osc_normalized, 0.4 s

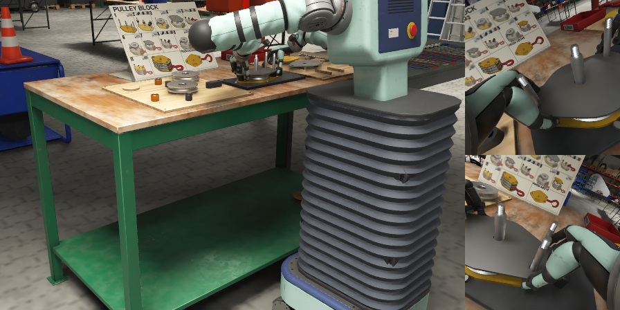R 483 -29 892, 9 44 -90, 100 -2 9, 47, tips 11 -1 105, 11 80 106, 5 38 53. L 487 113 883, 8 -39 -92, -100 1 -9, 25, tips 12 -12 104, 12 -61 105, 5 -37 60. Base. Camera -826 1323 1248, 70 -62 -35, -66 -75 1

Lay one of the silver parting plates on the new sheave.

[-0.002, -0.004, -0.024, 0.000, 0.000, 0.000, 0.21, -0.008, -0.057, 0.000, -0.001, 0.063, 0.000, 0.000, 0.000, 0.000, -0.001, 0.000, -0.002, 0.000, 0.000, 0.000, 0.47, -0.007, 0.006, -0.001, 0.001, -0.007, 0.001, 0.000, 0.000, 0.000, 0.000, 0.000, 0.000]
